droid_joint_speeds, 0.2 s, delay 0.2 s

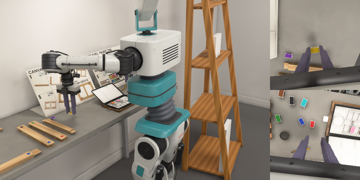R joints 65 64 -68 116 -100 94 -124, 398 -299 105, 0 0 -100, 11 99 0, 40. L joints 96 39 -115 99 -89 68 -20, 467 197 53, 1 0 -100, -98 -20 -1, 29. Torso joints 400. Base. Camera -686 1243 745, 52 -78 -35, -84 -55 -4

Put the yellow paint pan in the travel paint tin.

[0.00, 0.00, 0.00, 0.00, 0.00, 0.00, 0.00, 0.69, 0.03, -0.11, -0.02, 0.05, 0.01, -0.02, 0.08, 0.81, -0.001, 0.000, 0.000, 0.00]
